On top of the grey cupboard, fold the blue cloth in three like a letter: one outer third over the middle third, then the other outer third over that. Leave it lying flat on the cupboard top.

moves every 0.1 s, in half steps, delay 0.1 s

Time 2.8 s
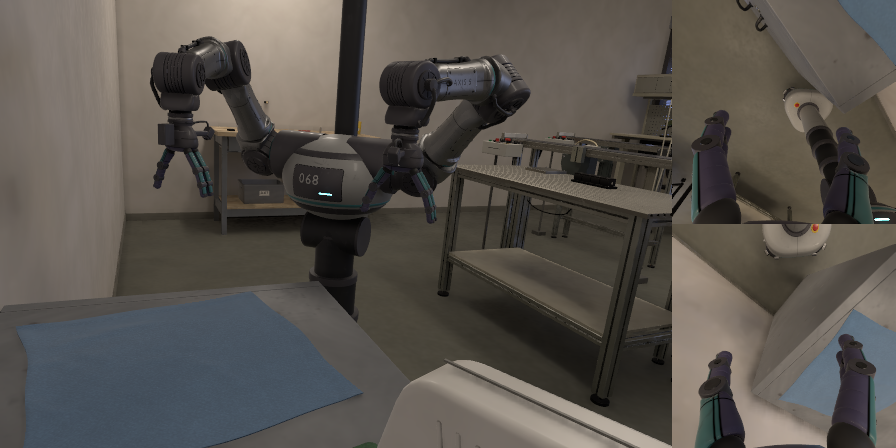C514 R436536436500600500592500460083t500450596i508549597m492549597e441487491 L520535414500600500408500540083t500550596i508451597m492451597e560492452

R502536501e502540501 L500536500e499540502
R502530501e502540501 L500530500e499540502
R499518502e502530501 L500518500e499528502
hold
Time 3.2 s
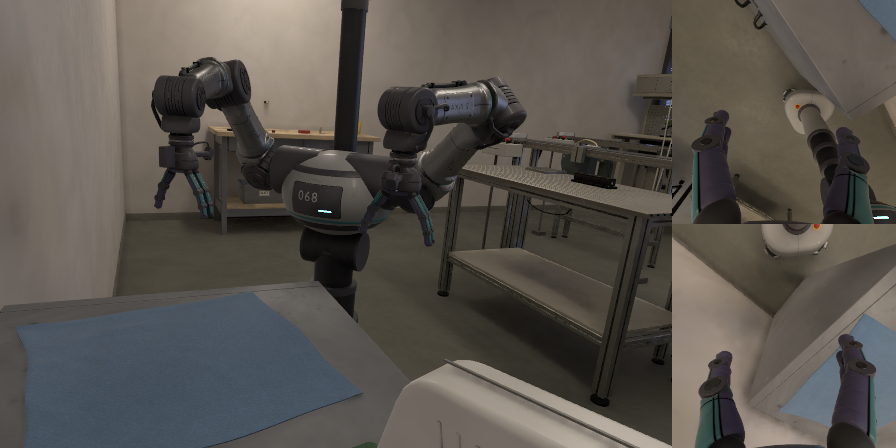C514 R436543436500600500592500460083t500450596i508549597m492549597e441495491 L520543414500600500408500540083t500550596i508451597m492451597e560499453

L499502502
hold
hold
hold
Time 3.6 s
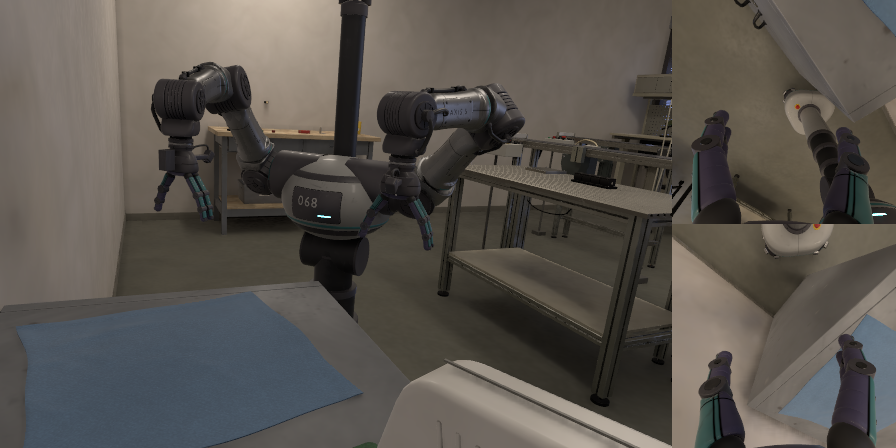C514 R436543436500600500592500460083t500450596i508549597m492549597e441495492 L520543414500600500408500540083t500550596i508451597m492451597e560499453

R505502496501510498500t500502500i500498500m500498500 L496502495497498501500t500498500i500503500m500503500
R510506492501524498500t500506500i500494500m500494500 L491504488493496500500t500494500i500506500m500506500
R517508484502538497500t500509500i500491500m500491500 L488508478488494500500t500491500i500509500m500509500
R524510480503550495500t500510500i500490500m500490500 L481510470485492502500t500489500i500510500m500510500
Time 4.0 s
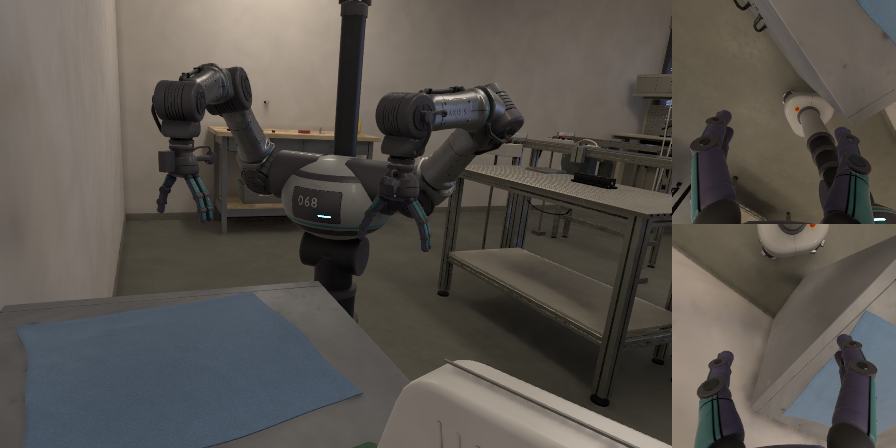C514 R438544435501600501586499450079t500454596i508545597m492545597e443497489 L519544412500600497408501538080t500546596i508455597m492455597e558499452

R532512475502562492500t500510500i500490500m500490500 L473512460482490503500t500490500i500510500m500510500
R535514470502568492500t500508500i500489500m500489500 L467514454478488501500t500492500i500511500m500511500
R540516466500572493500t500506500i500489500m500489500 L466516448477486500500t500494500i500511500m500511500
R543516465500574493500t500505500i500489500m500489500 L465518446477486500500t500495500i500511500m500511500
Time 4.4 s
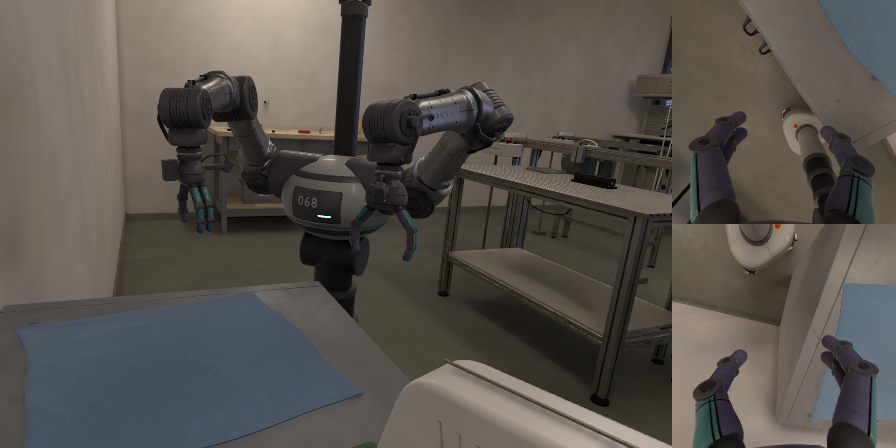C514 R445547429507600501555497416056t500465596i508532597m492532597e448501483 L513546403500598482405505530056t500535596i508468597m492468597e551499449

R544516466498574492500t500506500i500489500m500489500 L464518445477488500500t500494500i500511500m500511500e453516478
R544518463496574491500t500507500i500490500m500490500 L461518445479488499500t500493500i500510500m500510500
R544518463495572492500t500508500i500495500m500495500e516524482 L461518445479488499500t500492500i500505500m500505500
R543518465495572492500t500508499i500496499m500496499e510524483 L464520445478488498500t500492500i500504500m500504500
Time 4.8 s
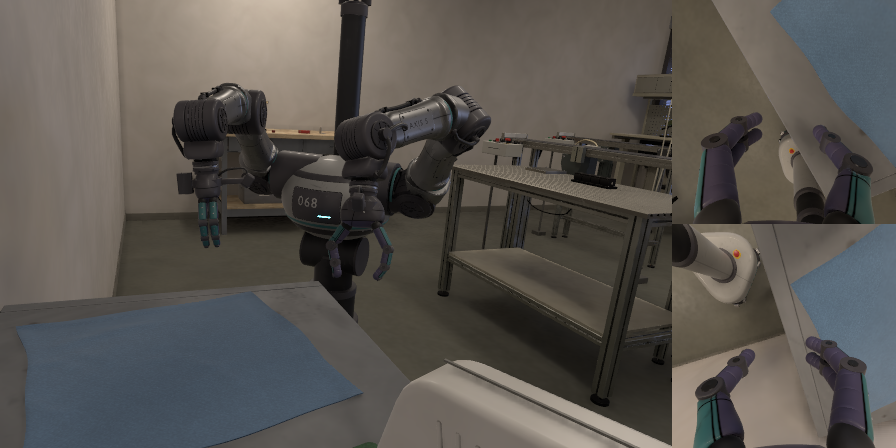C514 R454551421511599494503494400037t500472597i508520597m492520597e453507479 L505550391503594467402510519037t500528596i508480597m492480597e539503445

R542518467495574492500t500505499e511522486 L465520446476488497500t500495500
R542520467494574494500t500505500i500498500m500498500e513522487 L466520448476486497500t500495500
R538520469493572496500t500503500i500498500m500498500e515522488 L468520452479486496500t500495499i500504499m500504499
R535518474493568496500t500514496i500489497m500489497e515520491 L471520459480488497500t500487496i500510497m500510497
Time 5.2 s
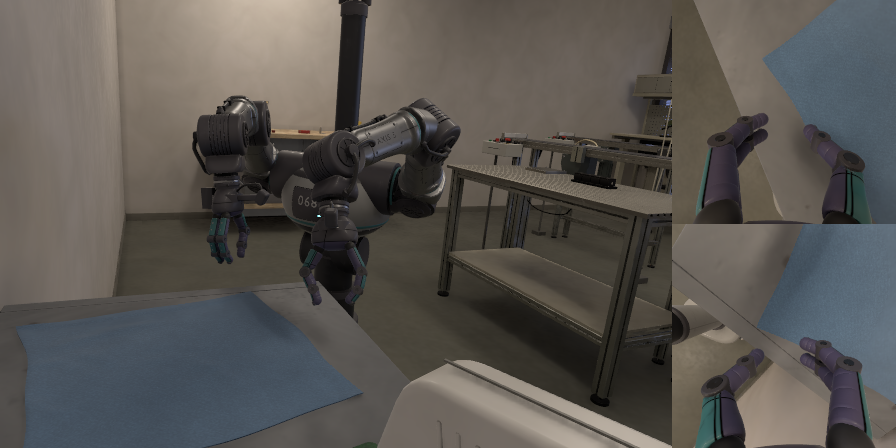C514 R463555414510598484451491413027t500479596i508518597m492518597e455512476 L497555379509587452401514508028t500521597i508482597m492482597e527510442

R529516480492560498500t500502500i500499500m500499500e514516492 L476516466482492496500t500498500i500501500m500501500
R521512485492550498500e510510495 L482514475483492497500i500498501m500498501
R514510490492536498500i500505501m500505501e507502500 L488510485489494498500i500495501m500495501
R509506494491526499500e501494503 L492506490494496499500
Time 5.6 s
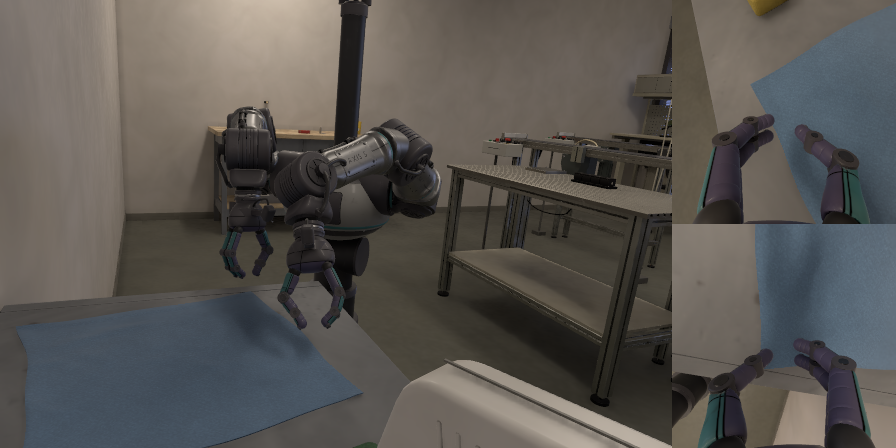C514 R468558410504597476420489441021t500483596i508515596m492515596e458514475 L493558372515581443402517499021t500517596i508485597m492485597e520517441

R504504498e498494503
R500500500498504499500
L500500500
hold
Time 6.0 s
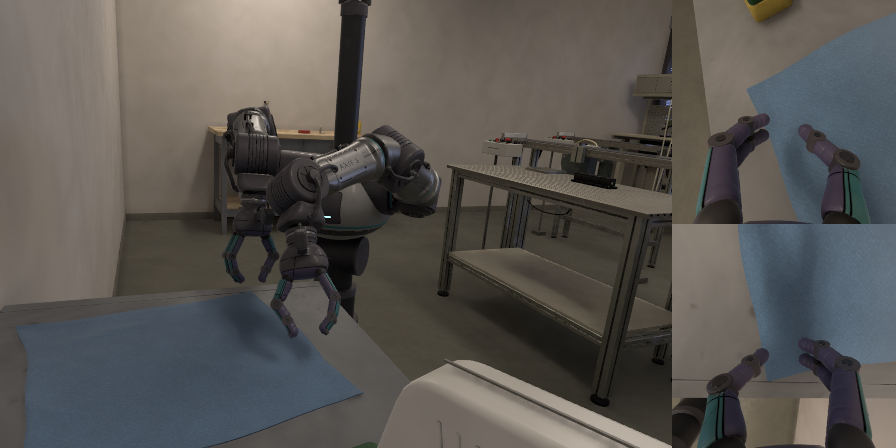C514 R469559409502596473415487448024t500482596i508517596m492517596e457513475 L492559371516580442402518498024t500518596i508483597m492483597e519518440

hold
R497512501503496502500 L499512502494496499500
R496526500508494502500 L498524503489494498500
R496530500508494502500 L496530502491494499500
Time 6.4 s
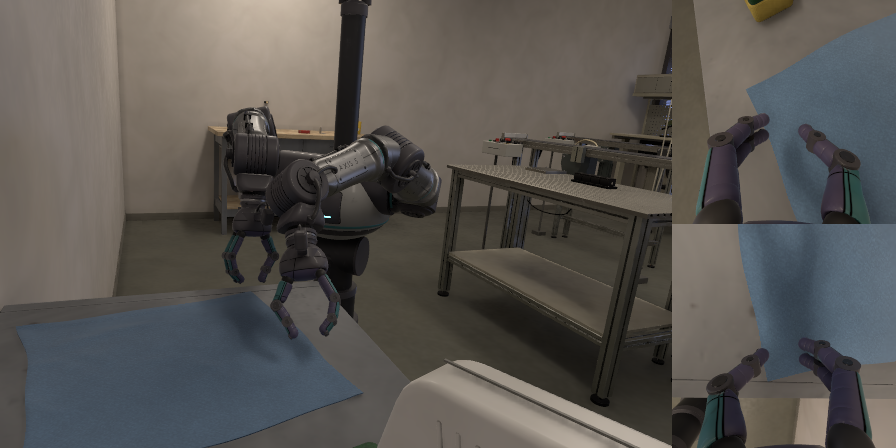C514 R469561409502597474416488446024t500482596i508517596m492517596e457516474 L492561371517578440402518495024t500518596i508483597m492483597e518518441

R496528500506494501500 L497528501494496499500
R497524501 L499524502
R498520499502498501500 L499518502498498499500
R500516500 L500514500
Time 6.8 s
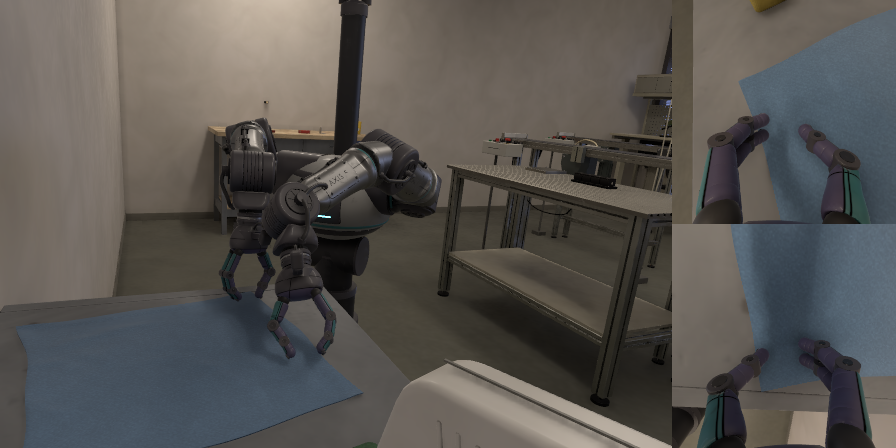C514 R468567409502598478418489443024t500482596i508517596m492517596e457520473 L491567371520575437402519492024t500518596i508483597m492483597e516520441

R500514500 L500512500
L502508501
Rt500499501
Lt500501500
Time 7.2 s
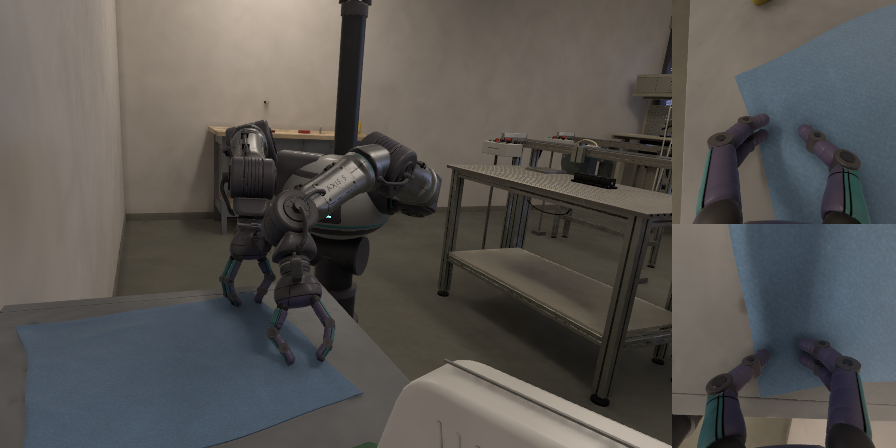C514 R468568409502598478418489443023t500483595i508517596m492517596e457520472 L491567372520575436402519491024t500517596i508483597m492483597e516520441

hold
R500508500
R506508506503502502500e497502501 L505506503507502500500
R515508514503506502500t500498502e498492503 L511506509513504501500
R526506523505508503500t500495502e503482507 L518506516521504504500
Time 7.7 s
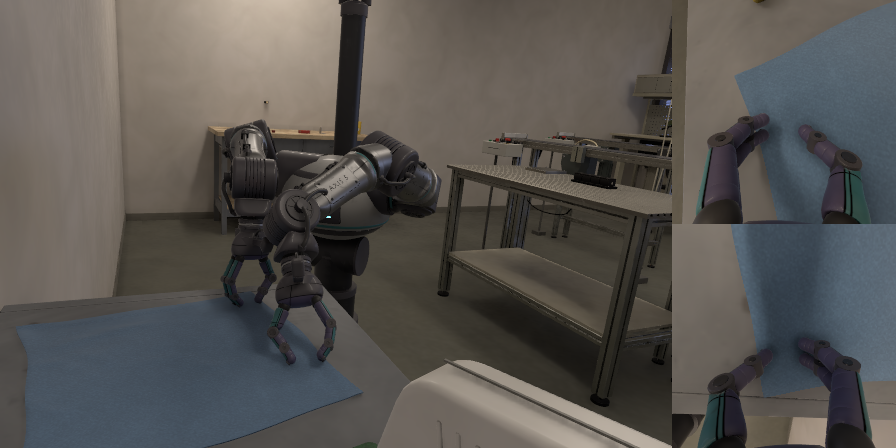C514 R469568410501598480417490445018t500488594i508517596m492517596e457519473 L492568372518577439402518493024t500518596i508483597m492483597e518520440

R533506530507510504500t500492503e507480507 L524506522528506503500
R538506533508512502500t500490503e509482508 L524504522531506503500t500501501
R540506534508512502500t500489503e512484507 L524504522531506503500
R540506534508512502500t500488503e513488506 L525504525531508503500
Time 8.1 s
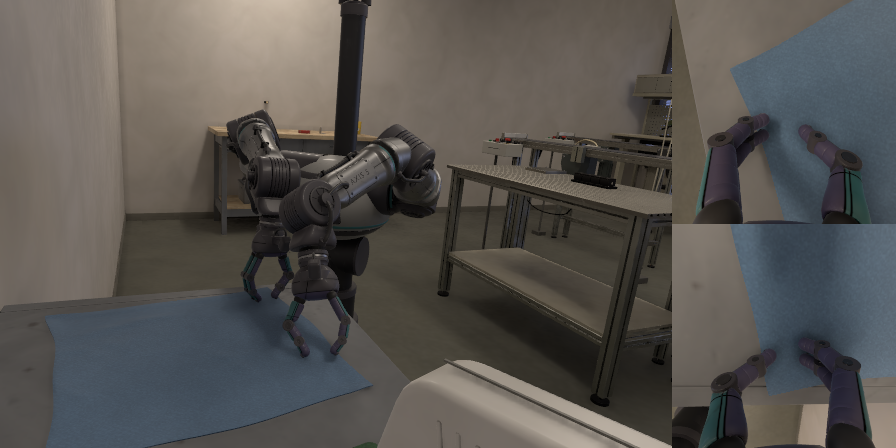C514 R476568417498599484413491451018t500488594i508517596m492517596e459515475 L497567377513588455401515500024t500518596i508483597m492483597e524517439

R539506531508512502500t500487503e511492505 L525504525531508503500
R538506530508510502500t500486503e511496502 L523504524529508502500t500501501
R536506529508510502500t500486503e509498501 L521504520527506502500
R529508525506508501500t500487503e507500500 L518504516522506502500
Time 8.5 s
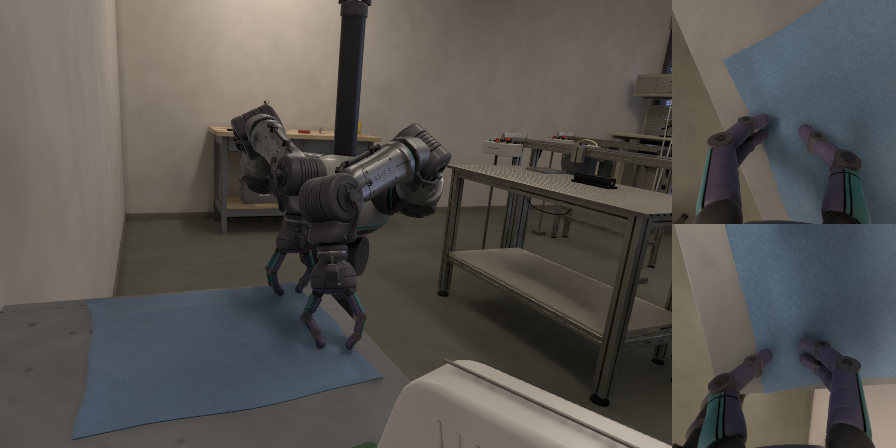C514 R485568424495599490409492458022t500483595i508517596m492517596e461513475 L502568382508597475401511509024t500518596i508483597m492483597e529517438

R520506517504506500500t500487503e504502500 L513502513516504501500
R511492509e500500500 L507488507
R505478503e496498500 L503474502504500498500
R503468502502502501500t500495500e499496502 L502464501503488499500
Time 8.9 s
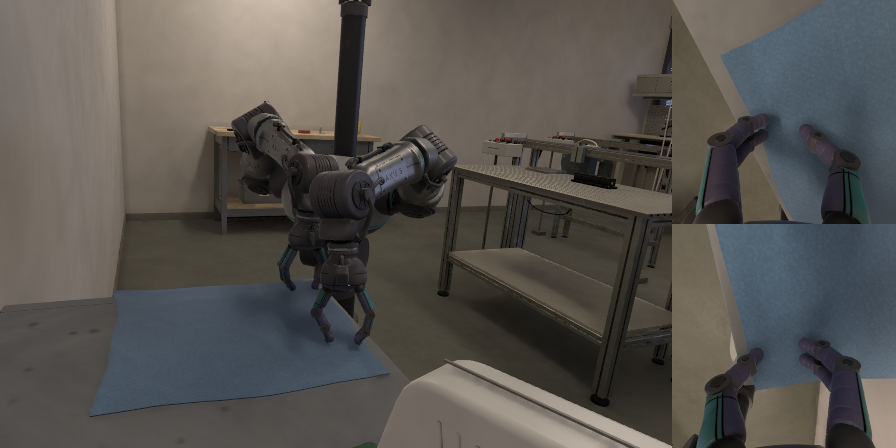C514 R487566425495600492409493460033t500473598i508517596m492517596e460513476 L503565383509598481401511510025t500519597i508483597m492483597e530517438

R504464505502504501500t500506498 L501462503504476500500t500499499
R507466504501506498500t500509498 L503466502506466501500
R507474504t500508498 L503474502506462501500
R505488503499504497500t500505499 L503490502503464502500
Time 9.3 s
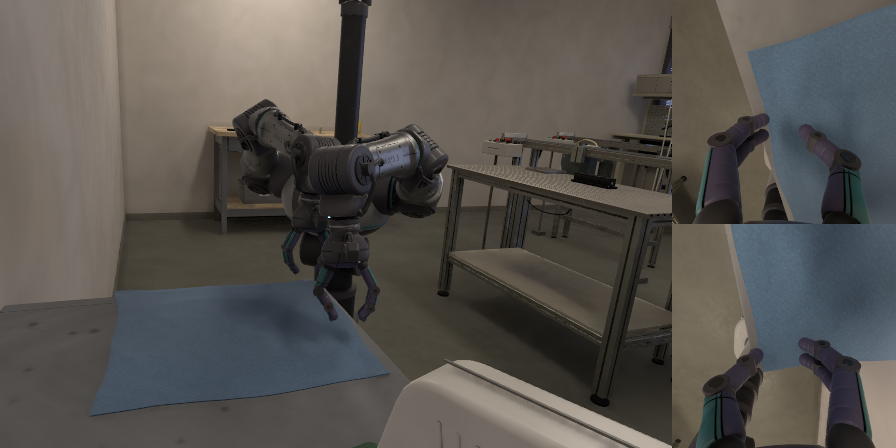C514 R488559426496600493407493463026t500479596i508517596m492517596e461511477 L504558384511598487401510488024t500518596i508483597m492483597e526518438

R503500502501504498500 L503502502501472503500
R502504501 L503504502501484503500
R502502501500502500500
L500500500
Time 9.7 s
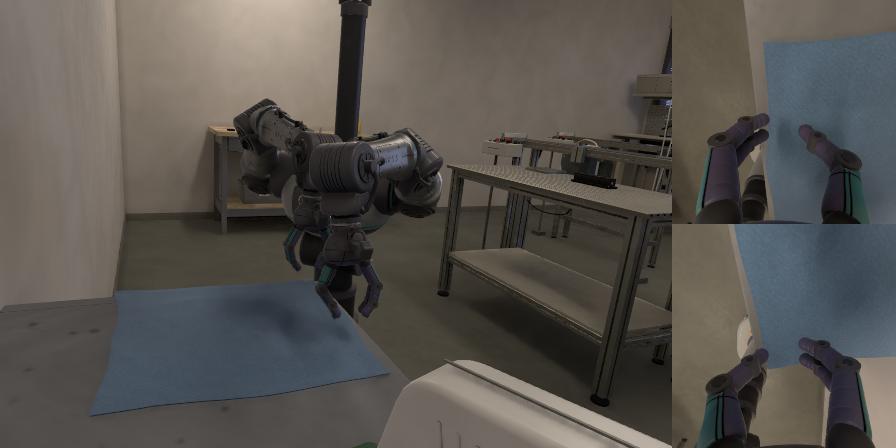C514 R488559426496600493407494465024t500482596i508517596m492517596e462511477 L504559384511599489403508475024t500518596i508483597m492483597e525519438

hold
hold
R501514503502500501500 L499512502503500499500
R501526503503502502500 L501524503506502501500
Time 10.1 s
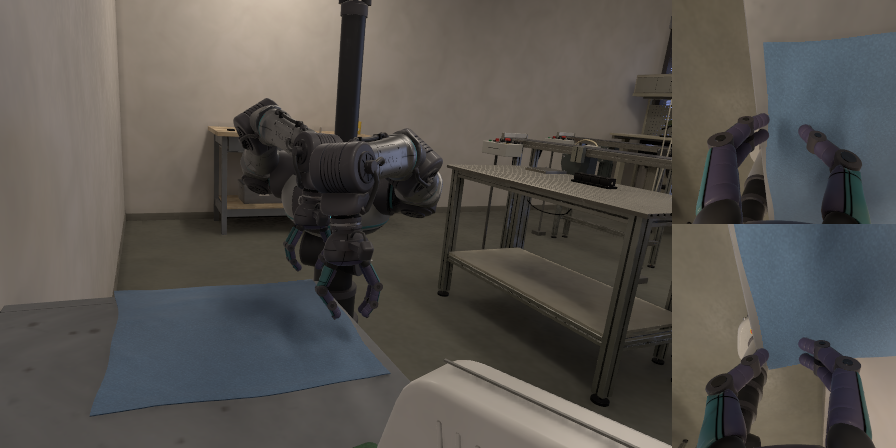C514 R488560426496600494406494465024t500482596i508517596m492517596e462511477 L504559384512599490403509475024t500518596i508483597m492483597e525520438

R502530501505502503500 L501530503506502501500
R502528501503502502500e499518490 L501530503506500501500
R501524503502502501500e494516491 L499524502504500500500
R499518502e493512493 L500518500
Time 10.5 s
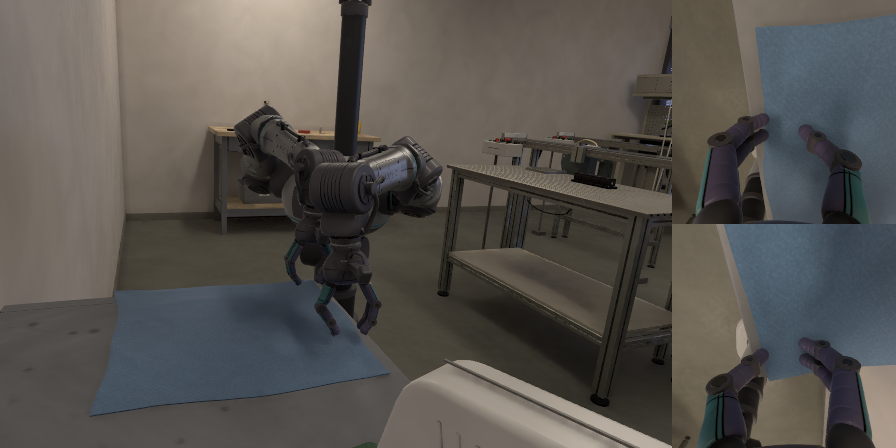C514 R489566427495600496406494466024t500482596i508517596m492517596e462515475 L504566385511599494403509476024t500518596i508483597m492483597e525523437

R500514500 L500514500
R502512501 L500512500
R502510501
Rt500500501i500499500m500499500 Lt500499500i500501500m500501500
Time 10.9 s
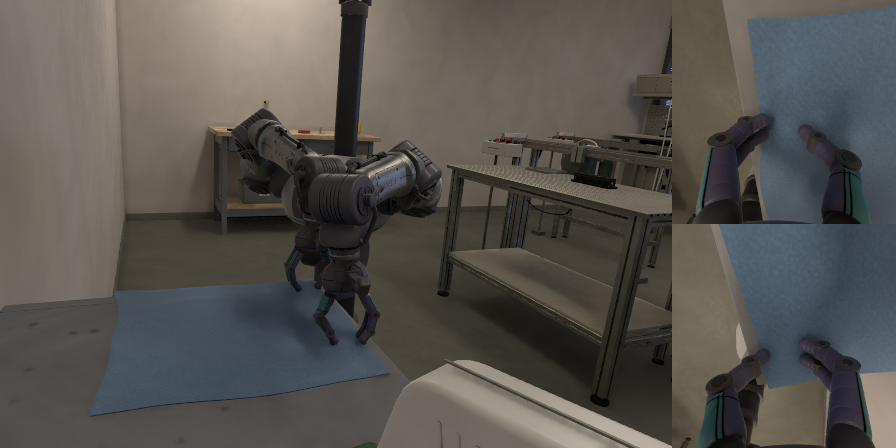C514 R489568427495600496406494467022t500483595i508517596m492517596e461516474 L504568385511599494403509476023t500517595i508483597m492483597e525524436

R496508500503500499500t500502501i500496500m500496500 L498504499t500496501i500505500m500505500
R494508499502500497500 L497504498501500503500
R492508498502500497500t500502501i500496500m500496500 L496502500500500504500i500505500m500505500
R492506498505500496500t500502501i500496500m500496500 L496502500497500505500t500496500i500505500m500505500
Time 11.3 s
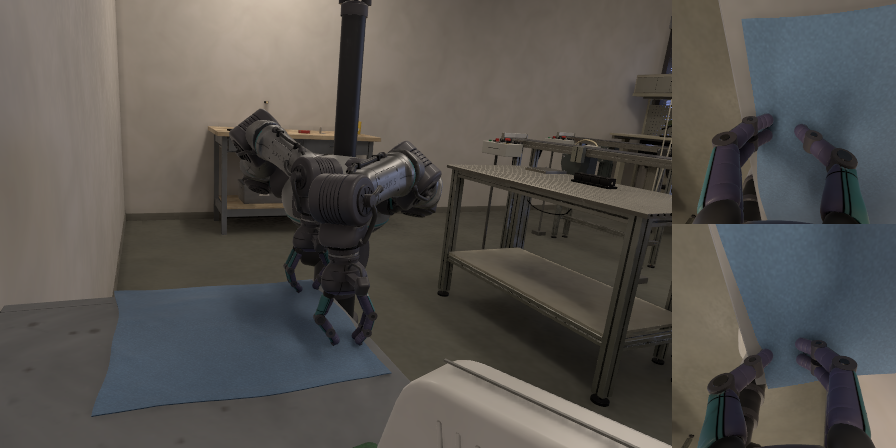C514 R488568427498600497406497467016t500486595i508514596m492514596e460516474 L503568385509599494403507476015t500513596i508487597m492487597e525523436

R492504498505500496500i500496500m500496500 L496500500497500505500t500496500i500505500m500505500
R492504498505500496500t500502501i500496500m500496500 L494500499499500506500t500496500i500505500m500505500
R494502499t500503501i500496501m500497501 L494498499t500496500i500505500m500505500
R496502500501500498500i500497501m500497501 L497498498499500502500t500496500i500505500m500505500
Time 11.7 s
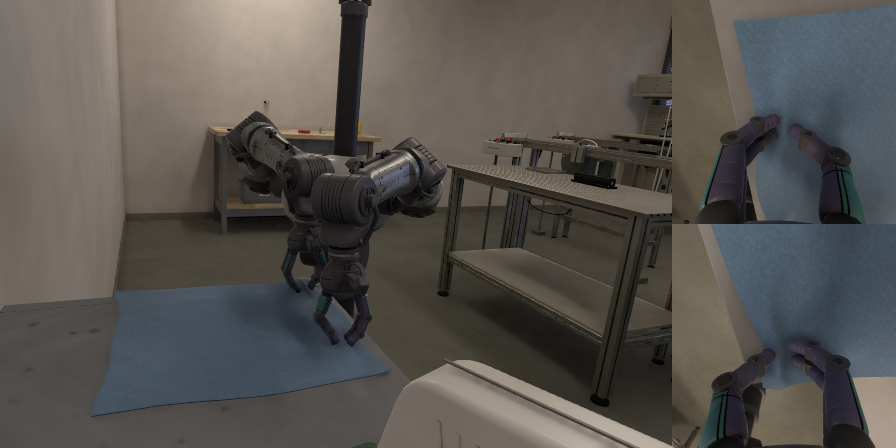C514 R487568426500600500406501467009t500488595i508508596m492509596e459517473 L502568384505600492403503476005t500509596i508492597m492492597e527522436

R496500500501500498500t500503501i500496501m500496501 L497498498t500496500i500505500m500505500
R496500500t500504500i500496500m500496500 L496496500t500496500i500505500m500505500
R498498499t500505500i500495500m500495500 L497494501t500495500i500505500m500505500
R500496500t500505500i500495500m500495500 L500494500t500495500i500506500m500506500
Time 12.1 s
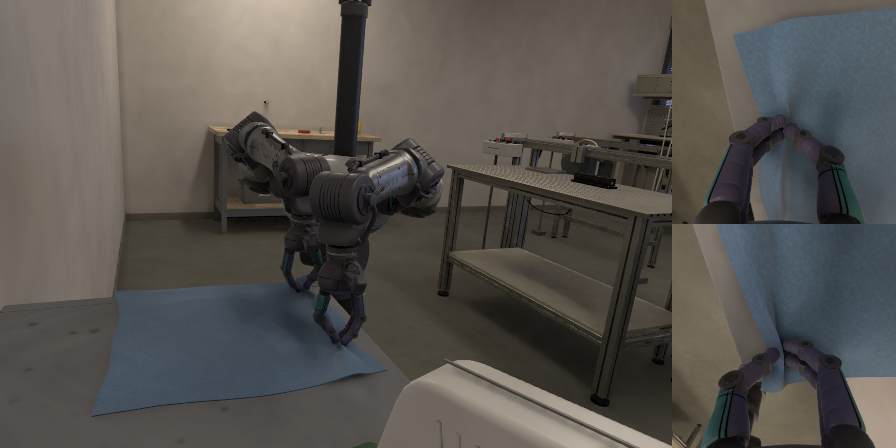C514 R486568426501600501406502467001t500492596i508504597m492504597e458517473 L501567384505600492403503476000t500505596i508497597m492497597e526523437

R500494500t500505500i500495500m500495500 L500492500t500494500
R499490502t500506500i500494500m500494500 L500490500t500493499i500505499m500506499
R499486502t500507499 L500488500t500494497i500505497m500507497
R502486501t500505498i500495498m500495498 L502486501t500489493i500510495m500512494
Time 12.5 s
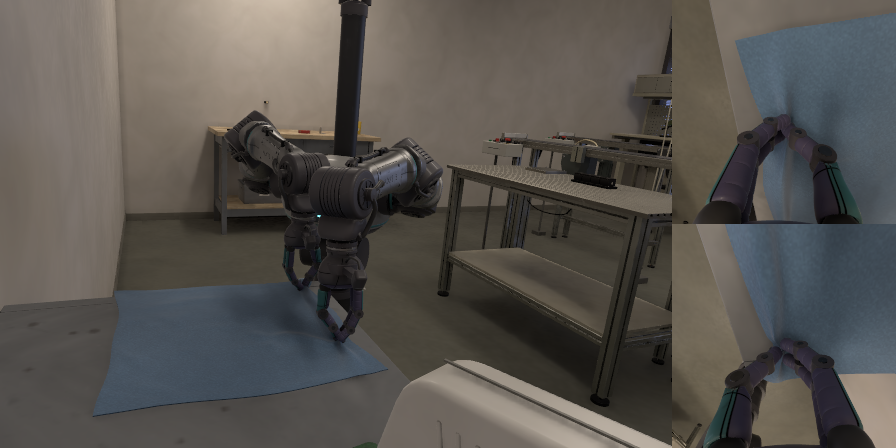C514 R486566426501600501406501467000t500493598i508502599m492503599e458517474 L501565384505600492403503476000t500503598i508500598m492498599e525522437

R502490501t500512494i500490495m500490495 L501490503t500484490i500513493m500516492
Rt500517490i500486492m500486492 Li500513493m500515492
Rt500519490i500485492m500485492 L500498500
hold
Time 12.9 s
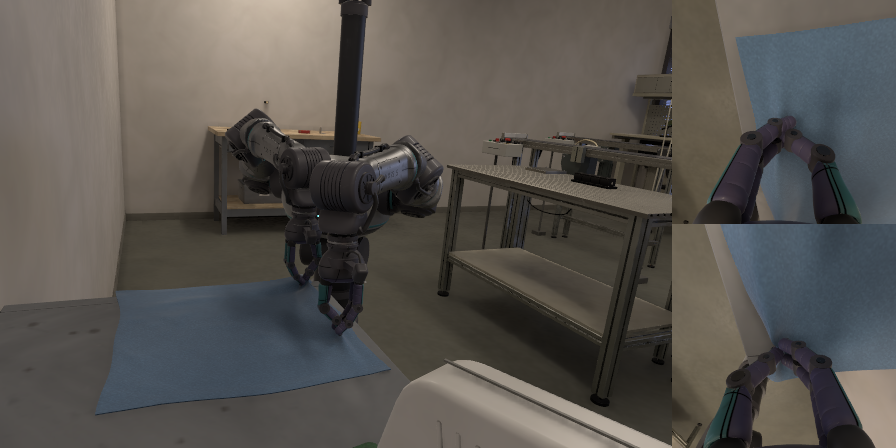C514 R486565426501600501406501467000t500495597i508501598m492502598e459516474 L502564384505600492403503476000t500496594i508506595m492507595e525522437

Li500507496m500506496
R500500500 Lt500506503i500492502m500492502
Lt500507503
hold
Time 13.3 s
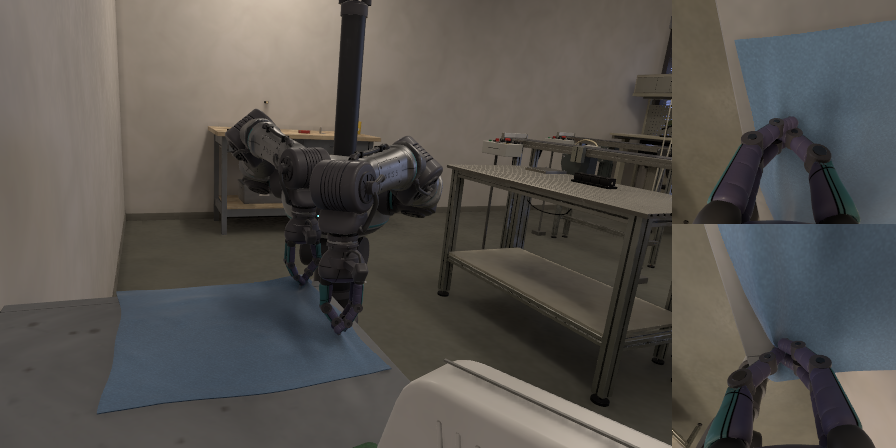C514 R486565426501600501406501467000t500495597i508501598m492502598e459516474 L502564384505600492403503476000t500496594i508503595m492503595e525522437

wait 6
Lm500496502
hold
hold
Lt500507503i500496502
hold
hold
Lm500496501
hold
Lm500495502
Li500495502m500495502
hold
hold
hold
Lt500507502
Lm500495502
hold
hold
hold
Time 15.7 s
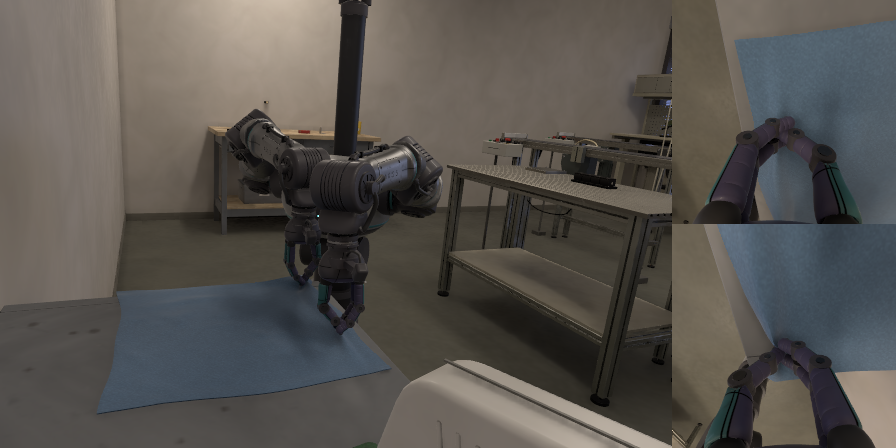C514 R486565426501600501406501467000t500496597i508500598m492502598e459516474 L502564384505600492403503476000t500498592i508504594m492504594e525522437

hold
Lt500505502
hold
hold
Li500495502
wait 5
Li500494503
hold
hold
Lt500506502
hold
hold
hold
hold
Li500493503
hold
L501500503t500507502i500492503m500492503
L500500507504496500500t500512503i500486504m500487504
L502500513510492499500t500519503i500479504m500479504
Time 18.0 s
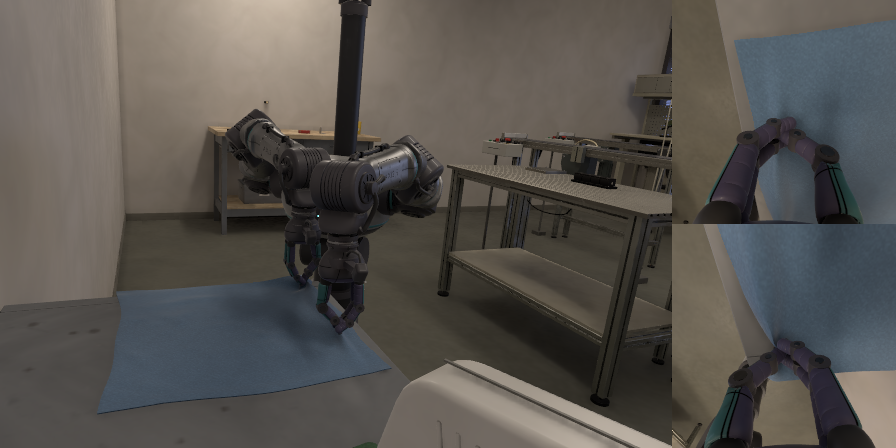C514 R486565426501600501406501467000t500496597i508500598m492502598e459516474 L502564385505600493403503475000t500498591i508504594m492504594e526522437

L502500513510490499500t500523503i500475505m500475505
L502498513510490499500m500476505
L502500513512490500500i500489501m500489501
L503502511510492499500t500503500i500496499
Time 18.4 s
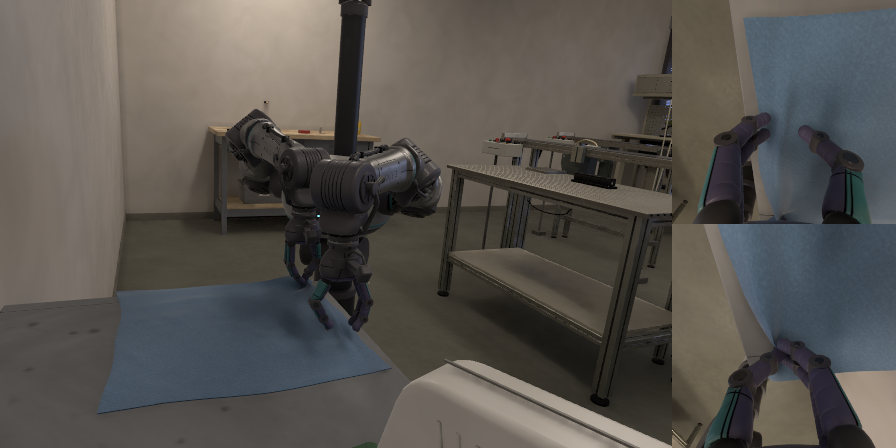C514 R486565426501600501406501467000t500496597i508500598m492502598e459516474 L502564387505600501405505468028t500520595i508481599m492481598e524523437

L501504506t500500501i500500499m500500499
L501508503t500499501
L499512502
L500514500t500499500
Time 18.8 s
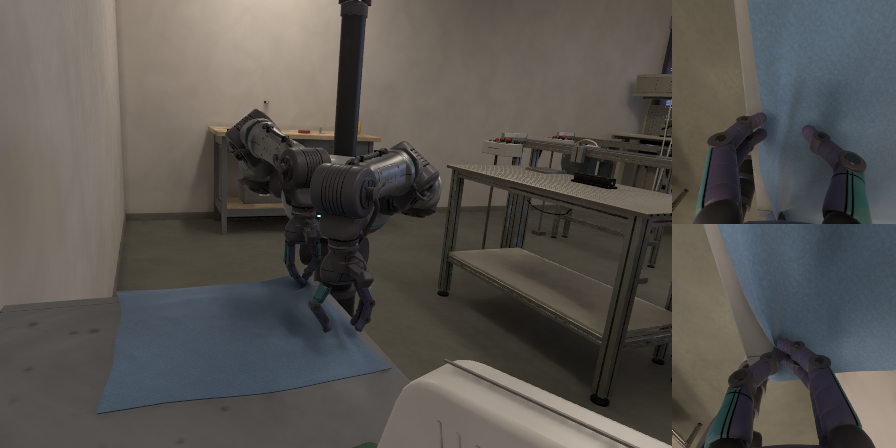C514 R486565426501600501406501467000t500496597i508500598m492502598e459516474 L502566388506600504406507467028t500520595i508481598m492481598e524524437

L500516500500498500500t500499500i500501499
L500514500
Lm500501499
Lt500499501i500504500m500504500
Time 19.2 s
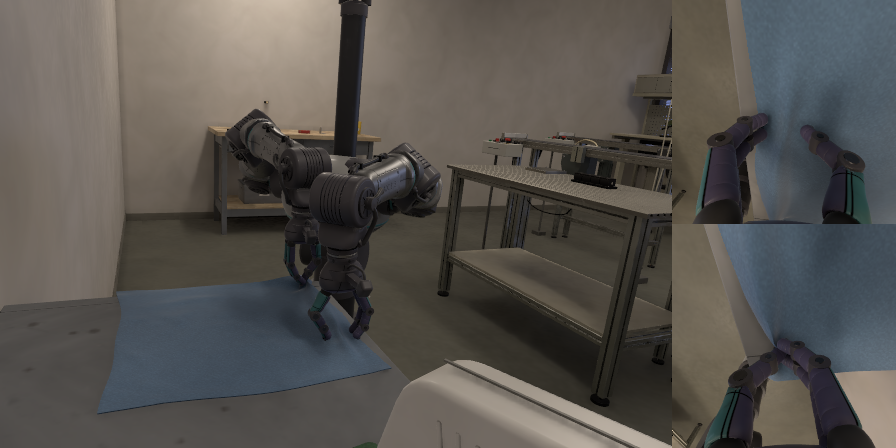C514 R486565426501600501406501467000t500496597i508500598m492502598e459516474 L502568388505600503406506466026t500519595i508482597m492482597e525524436

L500504500499500502500t500497501i500505500m500506500
L497504501498500503500i500505500
L496504500497500505500t500496501i500506500m500506500
L496502500497500505500t500496501i500505500m500506500
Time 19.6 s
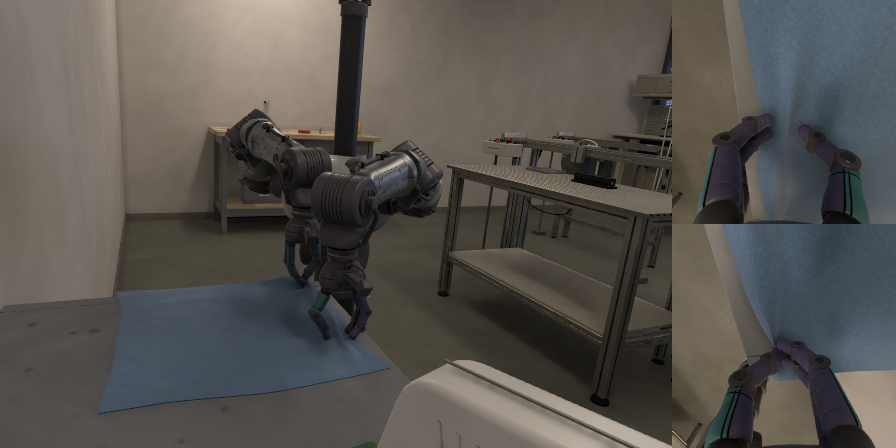C514 R486565426501600501406501467000t500496597i508500598m492502598e459516474 L501568388503600502406503466018t500516596i508487597m492487597e526523436

L496502500497502505500t500496501i500505500m500506500
L495500497497502505500t500495500i500505500m500506500
L495500497498500503500t500494500i500505500m500506500
L494500499t500494500i500505500m500506500
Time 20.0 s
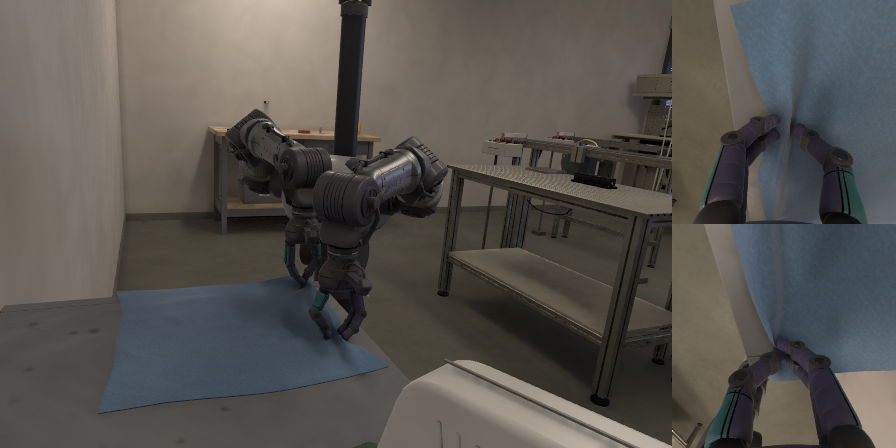C514 R486565426501600501406501467000t500496597i508500598m492502598e459516474 L500568387500600500406499466004t500510596i508494597m492495597e527522436

L496498500499500502500t500494500i500505500m500506500
L497496501t500494500i500505500m500506500
L498494499t500494500i500505500m500506500
L500494500t500493499i500506500
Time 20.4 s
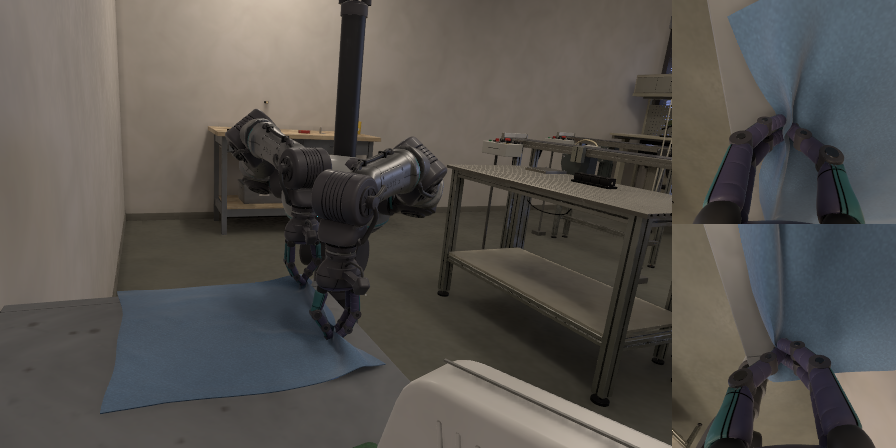C514 R486565426501600501406501467000t500496597i508500598m492502598e459516474 L500567387499600499406499467000t500507598i508497598m492497599e527522436

L500492500i500506499
L500488500t500490496i500507497m500509496
L500486500t500484492i500511494m500513493
L500486500t500480489i500514492m500516491
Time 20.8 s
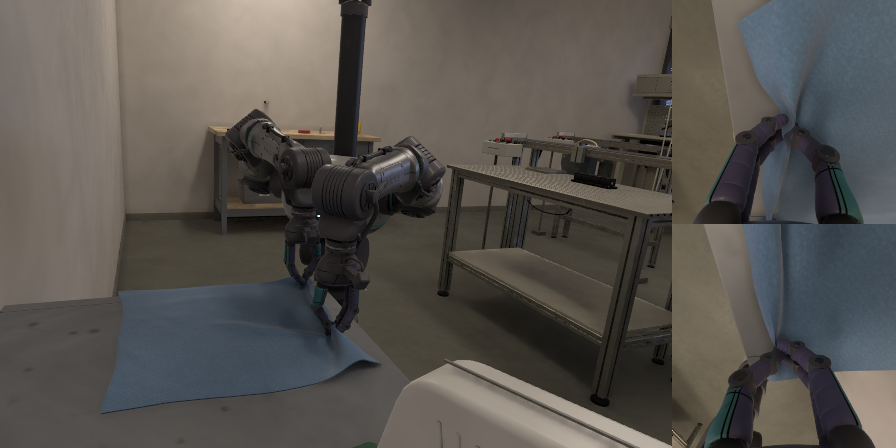C514 R486565426501600501406501467000t500496597i508500598m492502598e459516474 L500565387499600499406499467000t500506598i508498598m492498599e526522437

Lt500481489
hold
hold
hold
R512500503498500499500 L514498504
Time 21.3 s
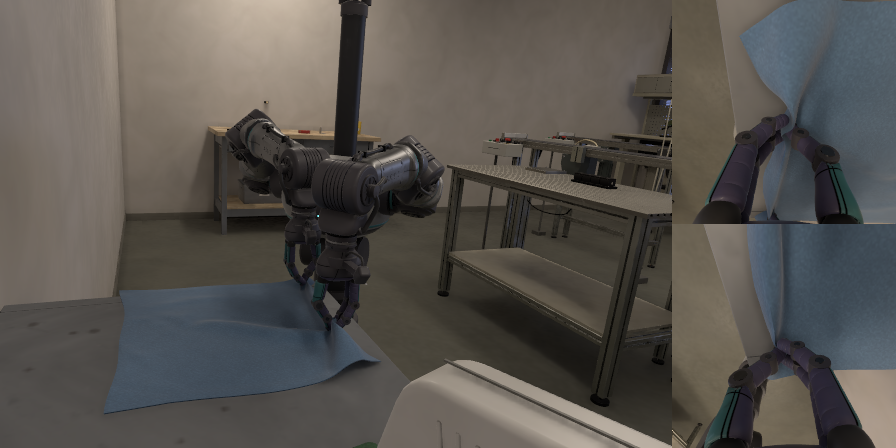C514 R486565426501600501406502467000t500496597i508500598m492502598e459516474 L500564387499600499406499467000t500506598i508499598m492498599e526522437

R529498506495500497500 L531498507e544480497
R543498510490498494500 L546498509500498500500
R554498512487498490500 L555498510
R557498514487498487500 L558498512
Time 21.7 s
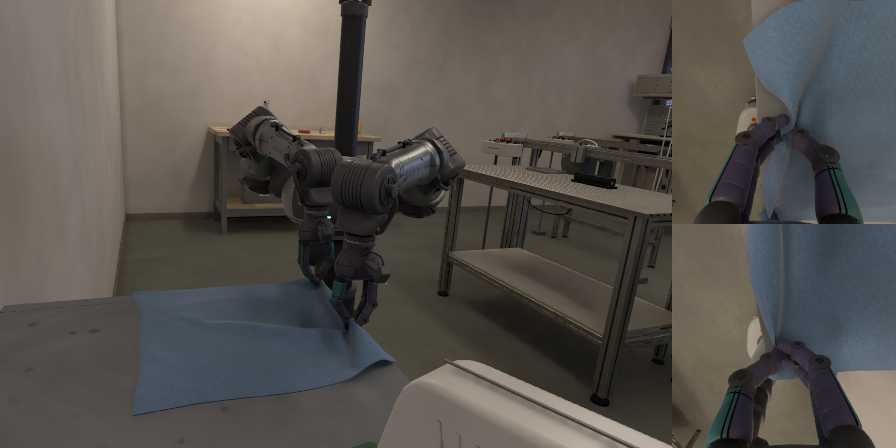C514 R495565428506600495406504466000t500496597i508500598m492502598e461514475 L508564389499600499406499466000t500506598i508499598m492498599e537516437

R558498512488500485500 L561498512
R556498511487500483500 L561498512500498500500
R554498512488498481500e501496503 L556498511
R541498509491498485500 L546498509
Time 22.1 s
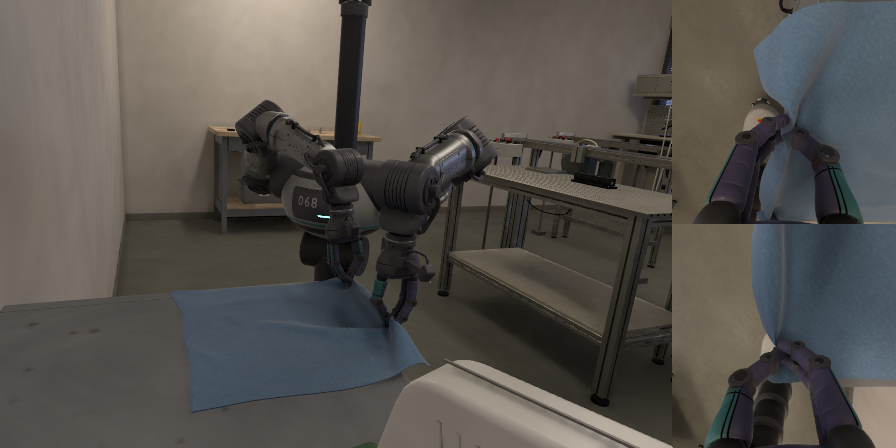C514 R507564430518597486407512464000t500496597i508500598m492502598e462512476 L521564391499600499406498465000t500506598i508499598m492498599e549513440

R529500506493500489500 L532500506
R516500505 L517500503
hold
hold
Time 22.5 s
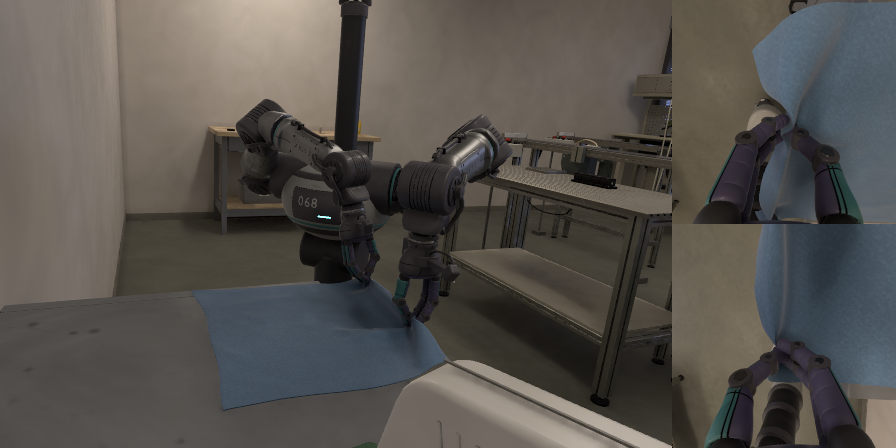C514 R511564431523596483408515464000t500496597i508500598m492502598e463511477 L525564392499600499406499465000t500506598i508499598m492498599e552512441

hold
hold
R490484496500500496500 L492486498501500498500
R481468493501500494500 L483470494503500495500
R469458490502500492500 L472462492504500490500
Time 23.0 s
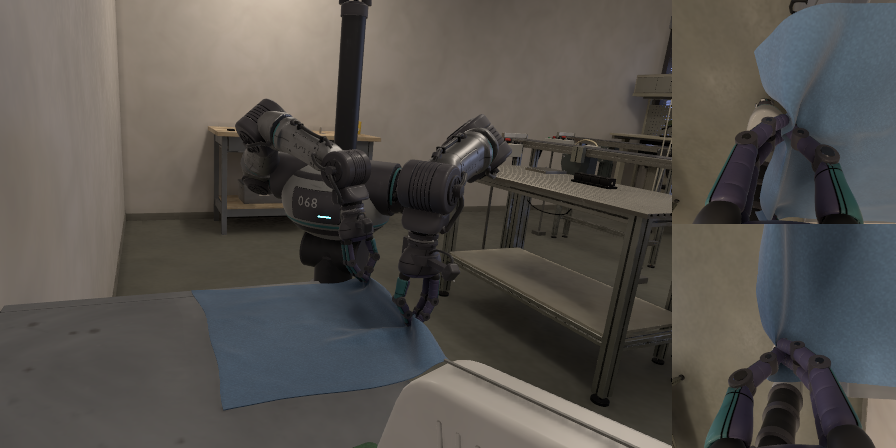C514 R510562430524595483408517464000t500496597i508500598m492502598e461511477 L524562392500600500406500465000t500506598i508499598m492498599e549512440

R462456489504500490500 L467460489504500490500
R461462488505500489500 L462468489504500490500
R461474488505500489500 L462478489502500489500
R461488488504500490500 L464488490499500490500
